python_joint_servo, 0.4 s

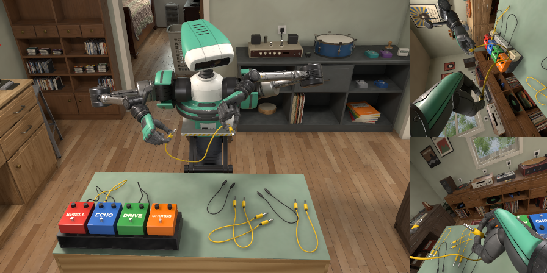R joints 102 72 -79 120 91 -41 79, 507 -113 325, 8 83 -55, 99 -11 -2, 3, tips 18 33 107, 19 56 108, 7 45 63, -10 43 56, -22 42 51. L joints 142 61 -106 125 83 -46 -23, 495 106 370, 81 13 -58, -16 99 0, 2, tips 15 -35 124, 16 -58 125, 6 -45 63, -10 -42 56, -22 -42 51. Torso joints 262. Base. Camera 1558 78 992, -85 -5 -53, -4 100 -3
right.servo_j([1.787, 1.265, -1.381, 2.090, 1.592, -0.717, 1.382])
right.gripper.move(0.003)
right.move_thumb(0.018, 0.033, 0.107)
right.move_index(0.019, 0.056, 0.108)
right.move_middle(0.007, 0.045, 0.063)
right.move_ring(-0.010, 0.043, 0.056)
right.move_little(-0.022, 0.042, 0.051)
left.servo_j([2.472, 1.065, -1.845, 2.186, 1.456, -0.795, -0.407])
left.gripper.move(0.002)
left.move_thumb(0.015, -0.035, 0.124)
left.move_index(0.016, -0.058, 0.125)
left.move_middle(0.006, -0.045, 0.063)
left.move_ring(-0.010, -0.042, 0.056)
left.move_little(-0.022, -0.042, 0.051)
torso.move(0.262)
base.move(0.000, 0.000, 0.000)

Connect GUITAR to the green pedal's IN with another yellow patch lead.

right.servo_j([1.884, 1.243, -1.421, 2.148, 1.320, -1.122, 1.716])
right.gripper.move(0.000)
right.move_thumb(0.019, 0.039, 0.103)
right.move_index(0.021, 0.048, 0.103)
right.move_middle(0.007, 0.045, 0.062)
right.move_ring(-0.010, 0.043, 0.055)
left.servo_j([2.322, 0.896, -1.909, 2.249, 1.076, -0.704, -0.061])
left.gripper.move(0.000)
left.move_thumb(0.016, -0.049, 0.120)
left.move_index(0.018, -0.045, 0.120)
